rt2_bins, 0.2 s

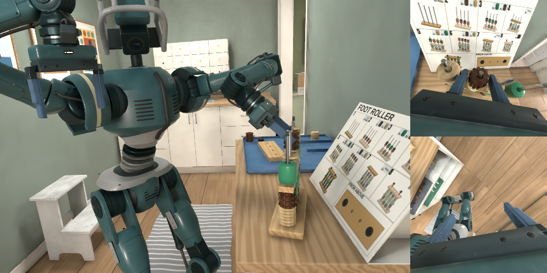R 259 -326 345, 0 0 -100, 0 -100 0, 110. L 524 119 210, 69 26 -68, 35 -94 0, 47. Base. Camera 841 -560 408, -66 71 -25, 74 67 -7

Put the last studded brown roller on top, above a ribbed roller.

0 128 128 128 128 128 128 0 126 127 129 128 128 128 127 128 128 128
